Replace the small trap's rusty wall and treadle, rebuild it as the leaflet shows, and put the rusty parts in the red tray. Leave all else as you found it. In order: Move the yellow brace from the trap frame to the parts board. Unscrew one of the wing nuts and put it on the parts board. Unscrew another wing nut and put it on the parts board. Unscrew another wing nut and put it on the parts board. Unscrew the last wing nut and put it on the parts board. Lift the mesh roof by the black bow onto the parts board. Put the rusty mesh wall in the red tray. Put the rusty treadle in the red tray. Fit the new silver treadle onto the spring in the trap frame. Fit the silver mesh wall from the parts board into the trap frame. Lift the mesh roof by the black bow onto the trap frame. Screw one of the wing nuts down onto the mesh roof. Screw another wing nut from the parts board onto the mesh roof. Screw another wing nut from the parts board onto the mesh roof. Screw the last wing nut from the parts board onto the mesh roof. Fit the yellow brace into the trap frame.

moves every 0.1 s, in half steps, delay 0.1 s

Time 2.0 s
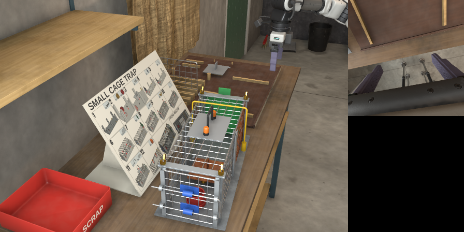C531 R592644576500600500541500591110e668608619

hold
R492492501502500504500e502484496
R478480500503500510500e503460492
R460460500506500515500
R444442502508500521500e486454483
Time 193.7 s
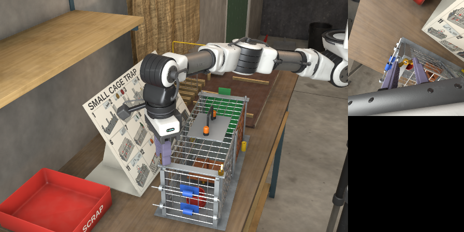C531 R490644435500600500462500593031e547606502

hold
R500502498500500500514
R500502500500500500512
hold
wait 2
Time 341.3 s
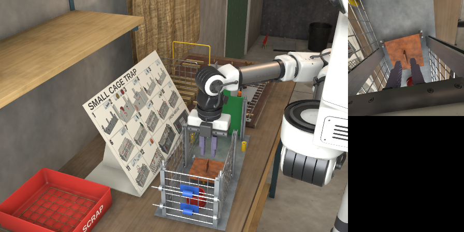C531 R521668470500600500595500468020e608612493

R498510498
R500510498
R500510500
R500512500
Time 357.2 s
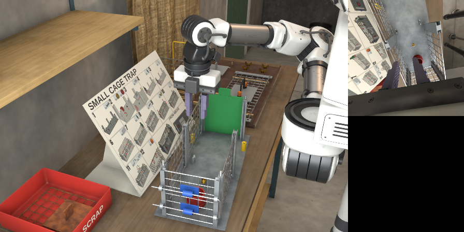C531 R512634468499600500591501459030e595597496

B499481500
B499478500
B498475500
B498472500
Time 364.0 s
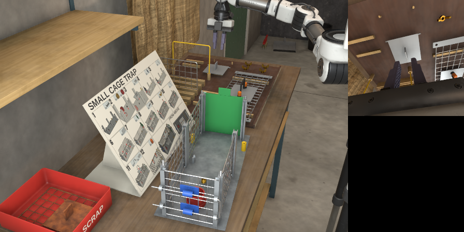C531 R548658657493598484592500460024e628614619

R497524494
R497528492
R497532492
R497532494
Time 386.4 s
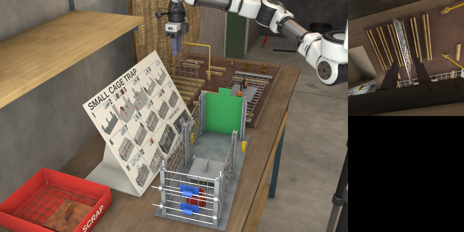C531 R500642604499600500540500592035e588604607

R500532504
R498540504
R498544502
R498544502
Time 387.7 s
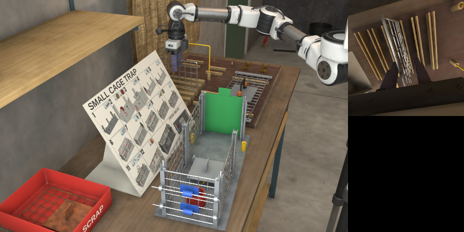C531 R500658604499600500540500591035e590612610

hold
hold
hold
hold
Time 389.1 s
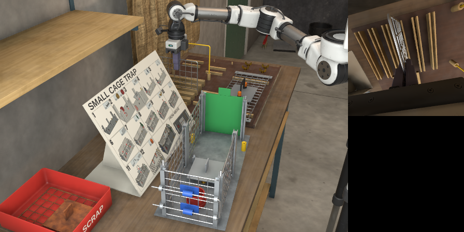C531 R500658604500600500540500592003e590612610

R500486500
R500486500
R500486498
R502488498
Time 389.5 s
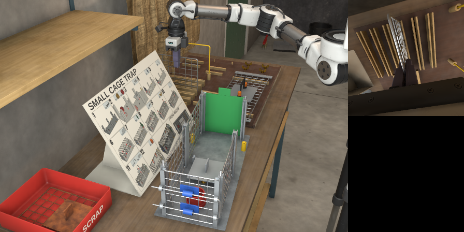C531 R500655604500600500540500592003e589611609

R502488498
R502488500
R500486500
R500488500
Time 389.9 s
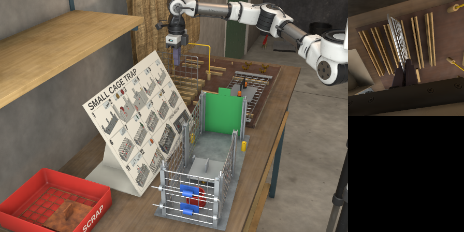C531 R500653604499600500540500592003e589610609

R502488500
R502488500
R500488500
hold
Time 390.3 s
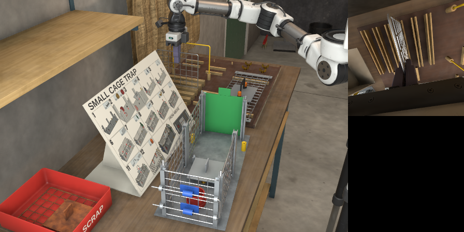C531 R500651604500600500540500592003e589608609

R500498500
hold
hold
R502480500
R506458497
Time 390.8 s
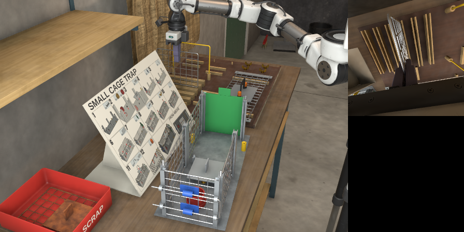C531 R500650604500600500540500592003e589608609

R512432497
R520418496
R521410494
R525412485500502500500
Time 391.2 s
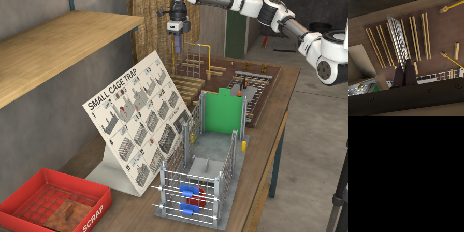C531 R503638604499600500540500592003e590602607

R529426471500512500500
R536440458500524498500
R543454447500530498500
R548462440500532500500
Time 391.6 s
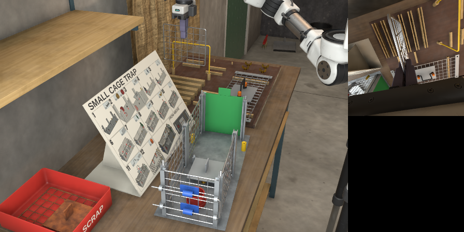C531 R508622598499600500547500588003e594594606

R549466436498534500500
R551466436498534500500
R549464434498532498500
R547464433500532500500e533460486
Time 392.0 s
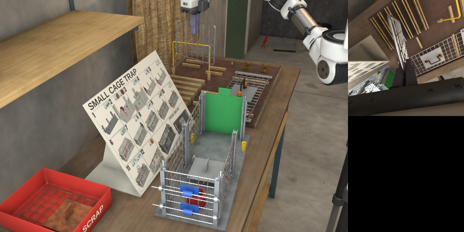C531 R518615585499600500566500575003e601588606

R545470429500534500500
R540476427500534500500
R534484420498532498500e497490494
R527492413498530498500e483500496
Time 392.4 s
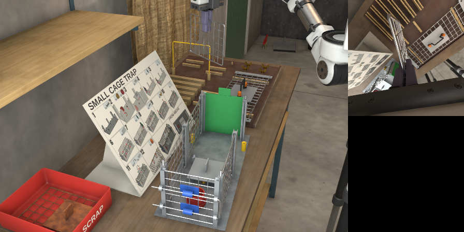C531 R527609571499600501582500557003e607580603

R524498409498530500500e471508495
R522496407500530500500e472498487
R522496407498532500500e462502486
R522498407498532500500e464494482
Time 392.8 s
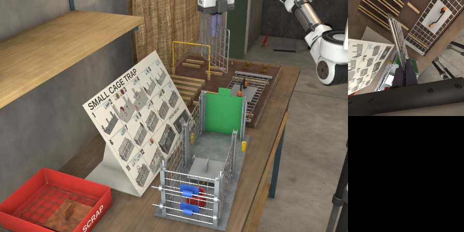C531 R532608553499600500593500538003e602580601

R522498407500530500500e457498478
R522496407500530500500e449502473
R522496407498530500500e449498471
R524498409498532500500e452494467
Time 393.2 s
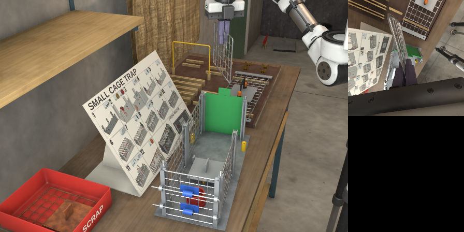C531 R537607534499600500599501517003e593580597

R524500409500532500500e450494461
R524502409500530498500e443502458
R522502409500530498500e439504454
R525502411498532500500e444500450
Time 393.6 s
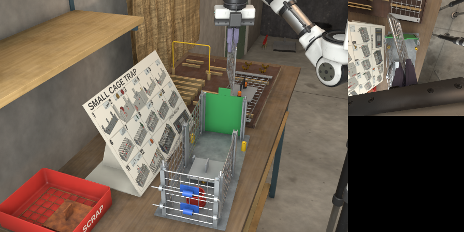C531 R541607515500600500600500495003e582579589

R523506415498532500500e446502448
R520512423500530500500e444514450
R512532442500520500500e446530464
R506548463
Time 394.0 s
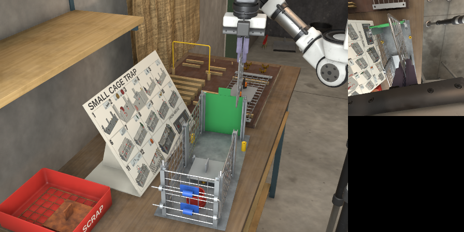C531 R546609496500600500596500471003e568582577

R502548484498502500500
R502536496
R502520500
hold
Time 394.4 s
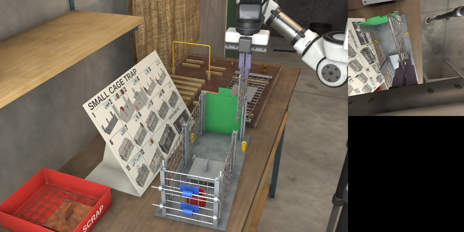C531 R547618492500600500595500469003e566585577

R500500500
hold
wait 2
R500502500
R498504502502500500500
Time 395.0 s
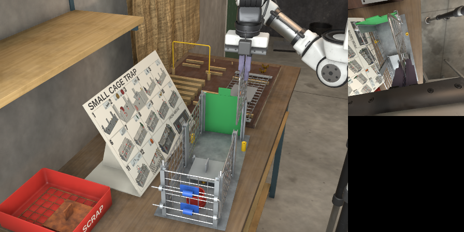C531 R547619492500600500595500469003e566585578

R496506504
R498508502
R500510502
R500510500
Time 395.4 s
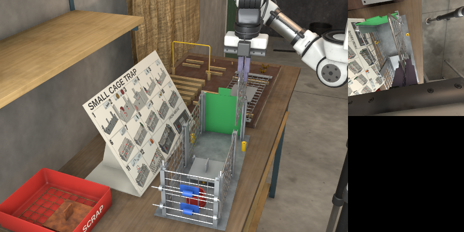C531 R546620493500600500595500469003e565585578

R498510500
R500510498
R500510498
R500510500
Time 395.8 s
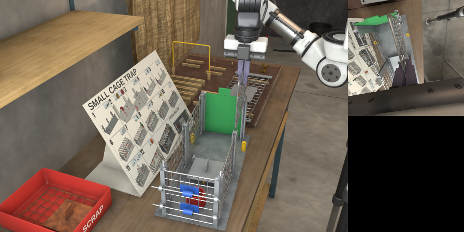C531 R546622493500600500595500469003e565586578

R500510500
R502510500
R502510500
R500508500
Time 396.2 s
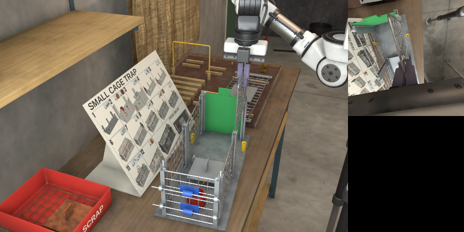C531 R546624493500600501595500469003e565587578

hold
R500502500
hold
hold
hold
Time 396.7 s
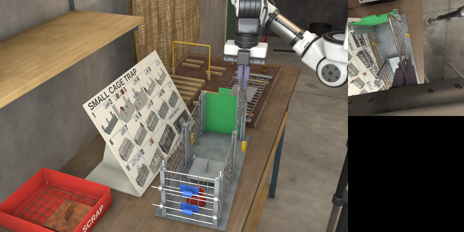C531 R546626493500600500595500469003e565588579

R500502500
R500506500
R500510500
R500512500
R500512500
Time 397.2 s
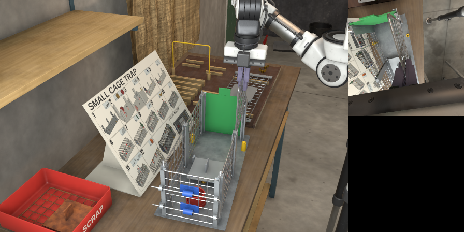C531 R546627493500600500595500469003e565588579

R500512500
R500512500
R500512500
R500512500
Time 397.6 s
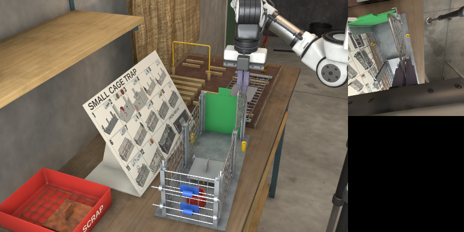C531 R546630493500600500595501469003e564589579

R502512500
R502512500
R500510500
R500510500
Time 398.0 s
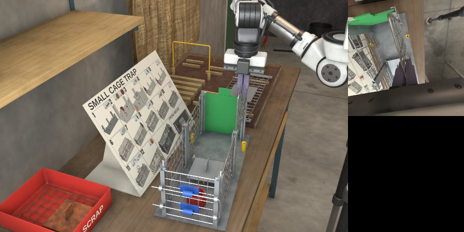C531 R547632493500600500595501469003e564590580

R500510500
R500512500
R500512500
R500512500
